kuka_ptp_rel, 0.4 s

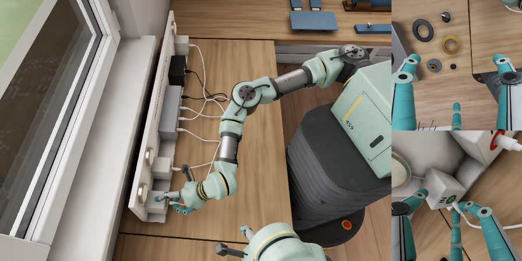R joints 88 3 -104 65 75 -85 -66, 717 -23 775, 64 -18 -74, -72 19 -67, 46, tips 0 -68 147, 10 6 147, -12 5 147. L joints 117 34 -103 75 -112 122 -92, 561 244 991, 0 0 -100, 0 -100 0, 142, tips 0 82 147, 71 -41 147, -71 -41 147. Torso joints 212. Base. Camera 684 254 1690, -11 -50 -86, -96 29 -4

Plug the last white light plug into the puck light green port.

R: PTP_REL {A1 -0.06, A2 -0.01, A3 0.08, A4 -0.39, A5 -0.06, A6 0.26, A7 -0.43}
R: GRIP(30.9)
L: PTP_REL {A1 -0.02, A2 -0.05, A3 -0.02, A4 -0.09, A5 0.00, A6 0.00, A7 -0.04}
